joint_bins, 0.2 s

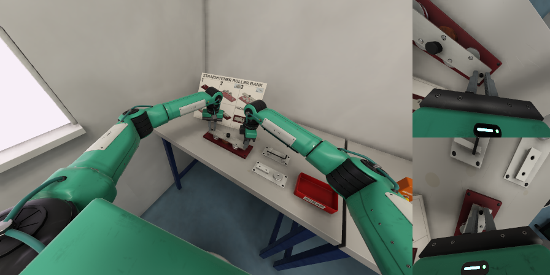R joints 75 6 -76 66 -109 95 132, 681 27 56, 0 0 -100, -97 -26 0, 16. L joints 76 30 -76 67 -105 92 -131, 739 234 56, 1 0 -100, -23 97 0, 16. Torso joints 640. Base. Camera 134 32 576, 68 27 -68, 37 -93 0

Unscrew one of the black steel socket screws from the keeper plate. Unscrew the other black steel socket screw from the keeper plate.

129 128 127 127 129 128 117 0 128 128 129 127 128 128 138 0 128 128 128 128
